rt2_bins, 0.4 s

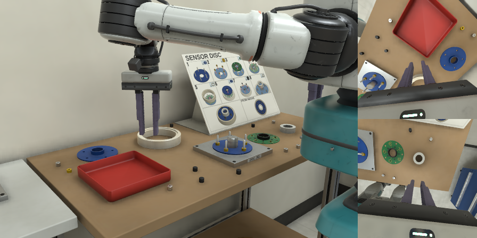R 319 -280 972, 0 0 -100, 0 -100 0, 22. L 505 253 931, 0 -1 -100, 72 70 -1, 27. Base. Camera -253 765 1236, 74 -61 -29, -63 -77 0

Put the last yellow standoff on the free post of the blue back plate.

0 128 128 128 128 128 128 212 151 197 128 129 127 96 201 128 128 128
